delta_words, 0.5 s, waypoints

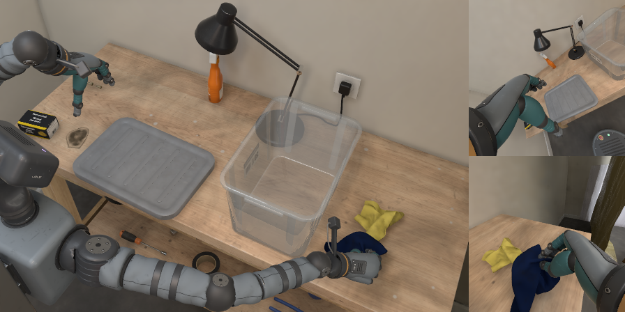R 353 1179 676, 28 75 60, 95 -10 -31, 0, tips 15 35 125, 26 48 125, 6 48 126, -10 40 63, -21 39 57. L -317 769 851, 0 100 0, -46 0 -89, 96, tips 15 12 123, 21 -106 124, 4 -106 125, -13 -107 122, -28 -104 102. Camera 2134, 0 75 66, 100 0 0

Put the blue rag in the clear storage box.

R left 3 up 114 near 2 tipnear 4 ccw 2t504536483i493485492m498482489r500500495l500500496 L left 1 tipaway 0
